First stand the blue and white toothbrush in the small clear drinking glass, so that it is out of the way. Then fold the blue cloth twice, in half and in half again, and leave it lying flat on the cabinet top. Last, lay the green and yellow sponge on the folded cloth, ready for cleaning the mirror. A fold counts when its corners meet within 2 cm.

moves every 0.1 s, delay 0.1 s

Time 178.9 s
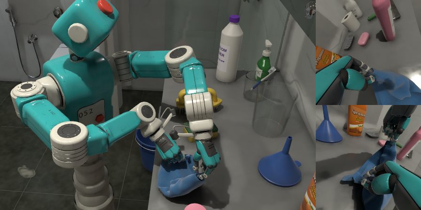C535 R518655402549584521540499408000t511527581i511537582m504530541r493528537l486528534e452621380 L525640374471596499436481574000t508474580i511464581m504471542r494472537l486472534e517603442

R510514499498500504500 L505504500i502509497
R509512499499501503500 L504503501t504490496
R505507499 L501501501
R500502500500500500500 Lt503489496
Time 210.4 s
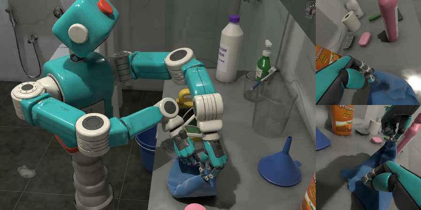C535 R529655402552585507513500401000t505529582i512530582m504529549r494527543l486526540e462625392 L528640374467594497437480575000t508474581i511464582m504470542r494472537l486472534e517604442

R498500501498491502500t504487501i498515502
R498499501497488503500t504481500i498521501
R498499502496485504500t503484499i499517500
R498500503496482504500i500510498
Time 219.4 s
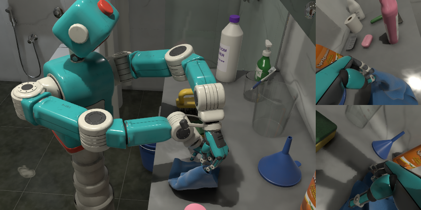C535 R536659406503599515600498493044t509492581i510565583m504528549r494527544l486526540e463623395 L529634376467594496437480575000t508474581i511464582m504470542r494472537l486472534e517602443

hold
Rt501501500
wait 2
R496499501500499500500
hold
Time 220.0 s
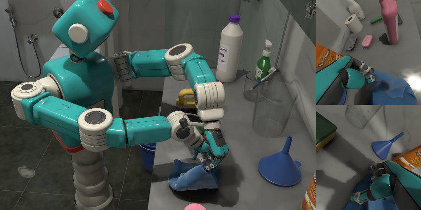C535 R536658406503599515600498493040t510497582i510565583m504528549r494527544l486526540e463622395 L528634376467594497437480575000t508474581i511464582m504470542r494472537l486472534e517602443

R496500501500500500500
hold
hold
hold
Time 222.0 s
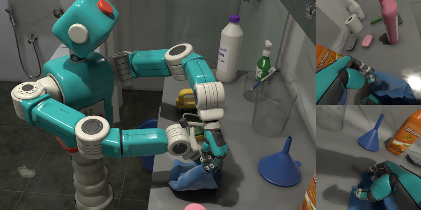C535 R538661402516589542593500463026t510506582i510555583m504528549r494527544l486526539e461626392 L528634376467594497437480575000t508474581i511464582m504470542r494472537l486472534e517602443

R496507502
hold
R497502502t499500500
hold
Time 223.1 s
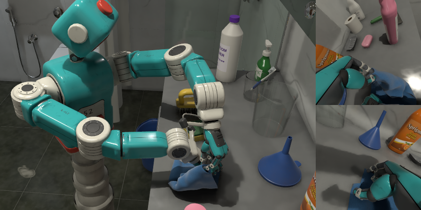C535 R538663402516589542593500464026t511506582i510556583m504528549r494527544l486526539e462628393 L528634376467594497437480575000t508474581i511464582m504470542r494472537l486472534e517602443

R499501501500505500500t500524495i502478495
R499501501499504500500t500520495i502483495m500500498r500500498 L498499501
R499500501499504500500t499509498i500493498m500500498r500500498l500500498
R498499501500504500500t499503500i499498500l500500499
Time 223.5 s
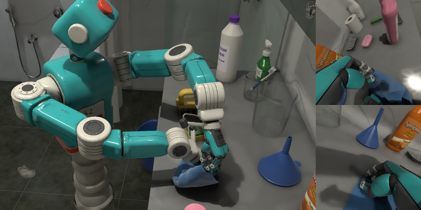C535 R539663402519589541591500458000t512526579i512536579m504528547r494527542l486526537e462628393 L529634376467594497437480575000t508474581i511464582m504470542r494472537l486472534e517602443

R499499501500504500500t499499501i499501501
R499499501500504499500t499493502i499506502m500500501r500500501l500499501
R499500501500505499500t499490502i499510502m500501502r500499502l500499502
R499500501500505500500i499508502m500501502r500500501
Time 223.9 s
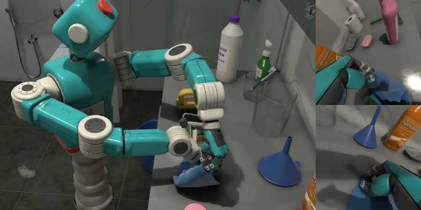C535 R540663402522589540588499453000t511524580i511538581m504528546r494526541l486526536e462627394 L528634376467594497437480575000t508474581i511464582m504470542r494472537l486472534e517602443

R499500501500505500500t498492502i499507502r500500501
R499501501500506500500t498494502m500500501r500500501l500500501
Rt498495501i499505501r500500501
Rt498495501r500501501l500501501
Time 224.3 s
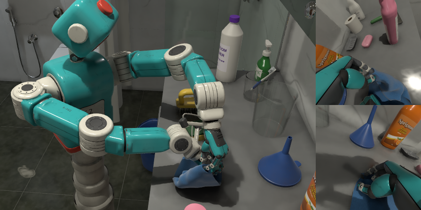C535 R541663402525589538584499446010t511517582i510545583m504529548r494526542l486525538e463627395 L528634376467594497437480575000t508474581i511464582m504470542r494472537l486472534e517602443

hold
hold
hold
L500495501
Rt497495500 L503491500
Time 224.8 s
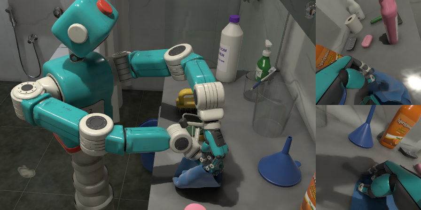C535 R541663402525589538584499445011t511517582i510547583m504529548r494527543l486526539e463627395 L528634376467594497437480575000t508474581i511464582m504470542r494472537l486472534e517602443

Ri499502500 L504489500
L504488500
L504488500
Rt498499500i499500500 L503490500
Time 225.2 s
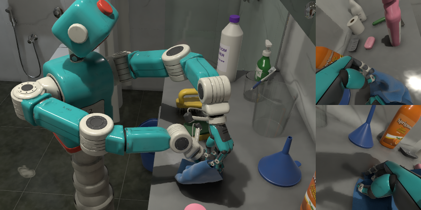C535 R541663402526589538584499445012t510516582i510546583m504529548r494527543l486526539e463627395 L531629375467594497437480575000t508474581i511464582m504470542r494472537l486472534e515601441

Rt500509498i501491498r500500499 L501494500
Rt501517495i502483495m500500498r500500498l500500498
Rt501521493i503481493l501500498
Rt501511496i502491496m500500498r500500498
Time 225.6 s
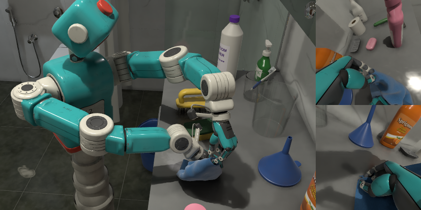C535 R541663402525589538584500445000t511525580i511536580m504529547r494527542l486526538e463627395 L532627374467594497437480575000t508474581i511464582m504470542r494472537l486472534e513601439

Rt500504499i501497499m500500498r500500498l501500498
Rt499502500i500498500m500500498
Rt499500501i500500501m500500498r500500498
Rt499499501i500501501m500500498 L496500503
Rt499498501i500501501m500500499r500501500
Ri499501501m500500501l500500501
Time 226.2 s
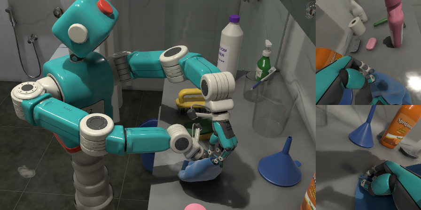C535 R541663402525589538584499445000t511526581i511537581m504529544r494527539l486526536e463627395 L532627375467594497437480575000t508474581i511464582m504470542r494472537l486472534e513601439

Rt499497501i499502501m500500502r500500502
Rm500500503
Rl500500501
Rr499500501l500500501
Rl500500501 L497502500
Rm500500501r500500501l500500501 L496507499
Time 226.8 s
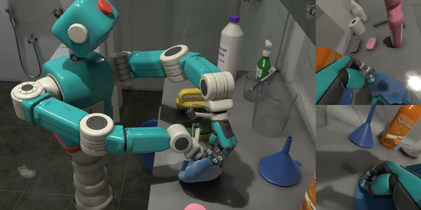C535 R541663402525589538584499445000t511525581i511537582m504529547r494527541l486526537e463627395 L532627375467594497437480575000t508474581i511464582m504470542r494472537l486472534e513601439

L496511498
Ri499503501r500500501 L496513498
L495513498
L496512499
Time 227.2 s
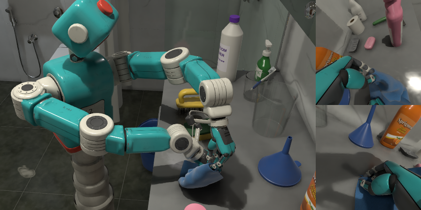C535 R541663402525589538584499445000t511525581i511537582m504529548r494527542l486526538e463627395 L531631373467594497437480575000t508474581i511464582m504470542r494472537l486472534e514603439

L496509499
hold
hold
hold
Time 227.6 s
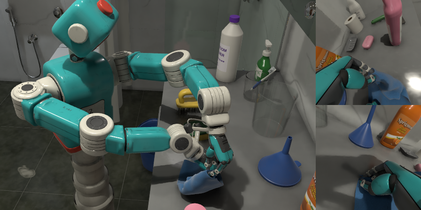C535 R541663402526589538584499445000t511525581i511537582m504529548r493527543l486526538e463627395 L531635372467594497437480575000t508474581i511464582m504470542r494472537l486472534e514604439

hold
Rl500500501
hold
L498499501
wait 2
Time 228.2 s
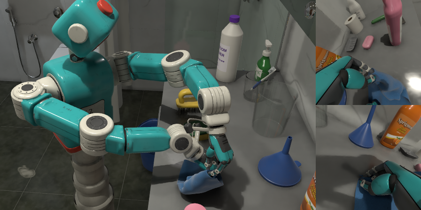C535 R541663402526589538584499445000t511525581i511537582m504529548r493527543l486526539e463627395 L531635372467594497437480575000t508474581i511464582m504470542r494472537l486472534e514604438

L498500502
Rt499500500i500501500
Rt500505498i501495498l500500499
Rt500510496i502490496m500500498r500500498
Rt500511496l501500498
hold
Rm500500498r500500498l501500498
R497500501i501490496
R497498501m500500498r500500498l500500498
R497496501m500500498
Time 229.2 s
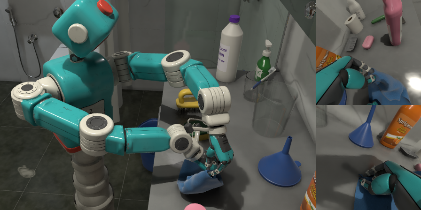C535 R541663402525589538584500445000t512526581i512537582m504529545r493527540l486526536e463627395 L531635372467594497437480575000t508474581i511464582m504470542r494472537l486472534e514604439

R497494501t500510496i500489495r500500498
R496493500t500510496m500500498l500501499
R496493500r500501499
R496493501
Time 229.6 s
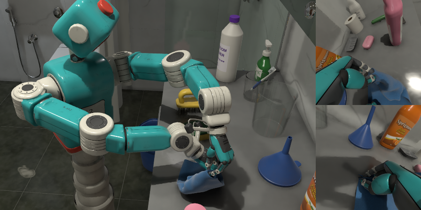C535 R541661402525589538584500445000t510527581i511537582m504529543r493527538l486526535e463626395 L531635372467594497437480575000t508474581i511464582m504470542r494472537l486472534e514604439

Rl500501499
Rr500501499
hold
hold
R491496501 L490496502
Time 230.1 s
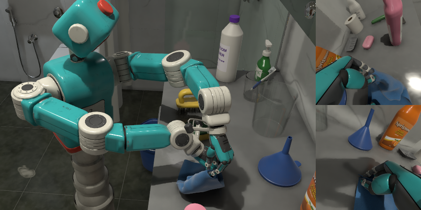C535 R541660402525589538584500445000t510527581i511537582m505529542r494528537l486528533e463625394 L531635372467594497437480575000t508474581i511464582m504470542r494472537l486472534e514604439

R484494502500501500500 L483492503
R481492504 L482490503
R482491505 L484490503
R484490505 L486489503e496491500
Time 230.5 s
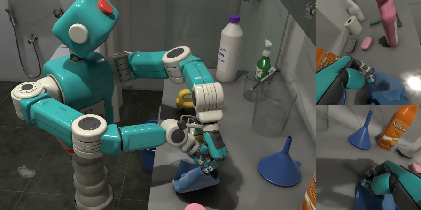C535 R537658402526589537583499444000t510527581i511537582m505529542r494528537l486528533e459623389 L526632373467594497437480575000t508474581i511464582m504470542r494472537l486472534e515602440

R486490504 L487487503
R488489504 L488485503
R490488503 L490485503
R491487503 L491485503
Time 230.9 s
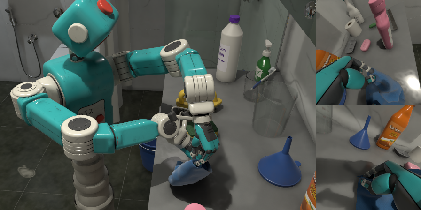C535 R532654404526589538583500444000t510527581i511537582m505529542r494528537l486528533e456620384 L522627373467594497437480575000t508474581i511464582m504470542r494472537l486472534e514597442

R491487504 L492484502
R491486504 L493482502
R491486504 L493482503
R492487503 L492483502
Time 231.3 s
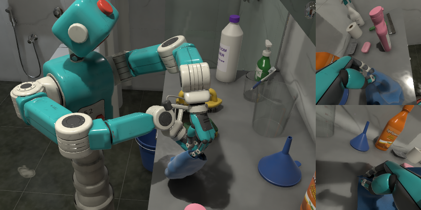C535 R529648405526589538583500444000t510527581i511537582m505529542r494528537l486528533e454616383 L519620374467594497437480575000t508474581i511464582m504470542r494472537l486472534e512595441

R493489503 L492486502
R495493502 L494492502
hold
R498499501
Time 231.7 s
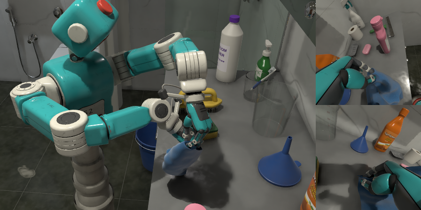C535 R526644406526589538583500444000t510527581i511537582m505529542r494528537l486528533e453614382 L517614374467594497437480575000t508474581i511464582m504470542r494472537l486472534e510592441

L498500501
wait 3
R499499500
R500499500
hold
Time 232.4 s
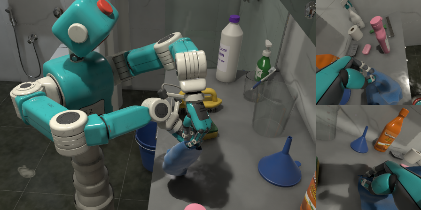C535 R527644406525589538583500444000t510527581i511537582m505529542r494528537l486528533e453614382 L517614374467594497437480575000t508474581i511464582m504470542r494472537l486472534e510592441

hold
hold
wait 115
R492496504 L493496505
R487492507 L487492509
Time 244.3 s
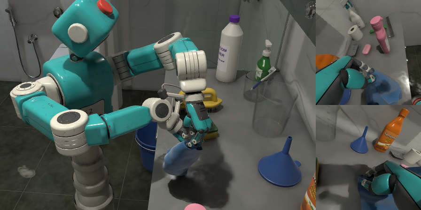C535 R527644406525589538583500444000t510527581i511537582m505529542r494528537l486528533e453614382 L517614374467594497437480575000t508474581i511464582m504470542r494472537l486472534e510592441

R484490509 L484490511
R485491508500500501500 L486492511
R494498503 L495500506
R504504498 L505507501
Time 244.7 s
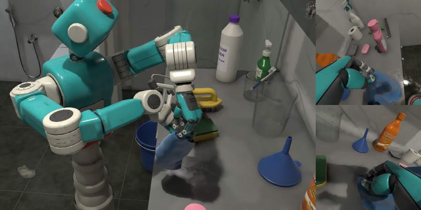C535 R521640409525589538583500444000t510527581i511537582m505529542r494528537l486528533e450611380 L512611378467594496437481575000t508474581i511464582m504470542r494472537l486472534e510590445

R510509495 L512511497
R513511494 L514512496
R515512493 L514514496
R515513492 L514515495
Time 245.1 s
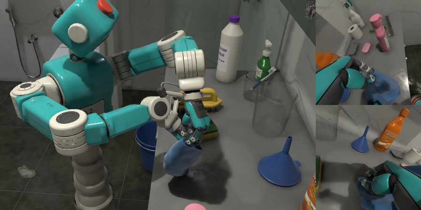C535 R527644406525589538583501444000t510527581i511537582m505529542r494528537l486528533e452613382 L517616376467594497437480575000t508474581i511464582m504470542r494472537l486472534e512592444

R515514491 L514515496
R514515491 L514514496
R512515491 L514514496
R510516491 L513515496
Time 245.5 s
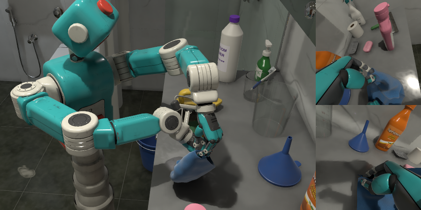C535 R534651403524589538583501444000t510527581i511537582m505529542r494528537l486528533e457618386 L524622374467594497437480575000t508474581i511464582m504470542r494472537l486472534e513597441

R509516492 L512517496
R508515492 L510518497
R506512494 L507516498
R505510496 L504513499
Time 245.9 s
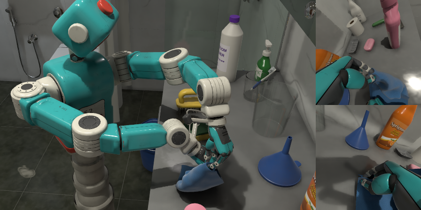C535 R539658399525589538583501444000t510527581i511537582m505529542r494528537l486528533e460623390 L530630372467594497437480575000t508474581i511464582m504470542r494472537l486472534e513602438

R504508497 L502511500
R502508498 L501509501
R500505499 L500506502
hold
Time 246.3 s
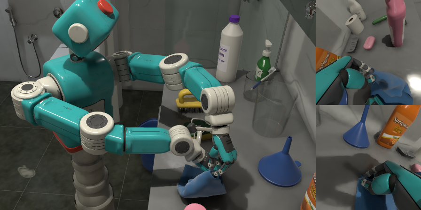C535 R541661397525589538583501444000t510527581i511537582m505529542r494528537l486528533e463626395 L533634371467594497437480575000t508474581i511464582m504470542r494472537l486472534e513605436

hold
hold
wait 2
L496500503
hold
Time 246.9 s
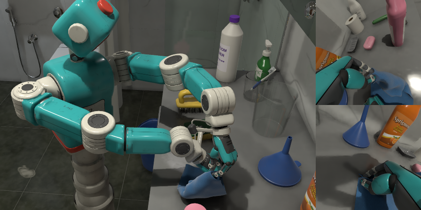C535 R542662397525589538583501444000t510527581i511537582m505529542r494528537l486528533e464626397 L533634371467594497437480575000t508474581i511464582m504470542r494472537l486472534e513605436

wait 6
Rt501509497i502490496
Rt500502499i500497498m500500503r500499502l501499502
Rt500493501i499505500m500500504r500499504l501498504
Rt499489502i498509501m500498506r500499506l501498505
Rt500489501i499509501m500500502
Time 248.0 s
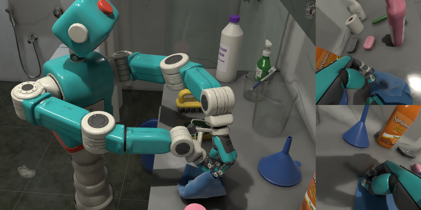C535 R542662397525589538583501444000t510526581i511538582m505529544r494527539l486527535e464626397 L532634371467594497437480575000t508474581i511464582m504470542r494472537l486472534e513605436

Rt500494501i500505501m500500501r500499503l500500502
Rt500498500m500500501r500500501
Rm500500501r500500501
Rm499500502
hold
